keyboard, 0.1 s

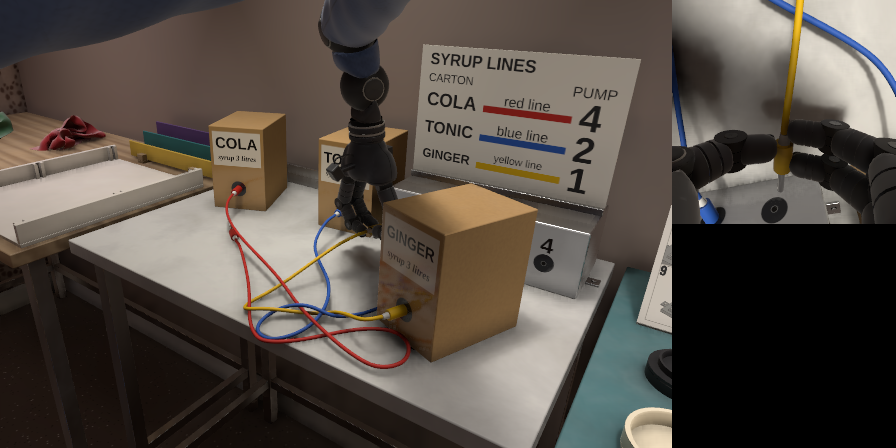R 72 384 844, 10 99 5, -60 1 80, 8, tips 0 -17 158, 15 11 159, -15 15 160. Base. Camera 1295, 1 40 92, 100 -2 0

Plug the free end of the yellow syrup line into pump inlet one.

> d4 r8 s4 k1 q4 l2 x8
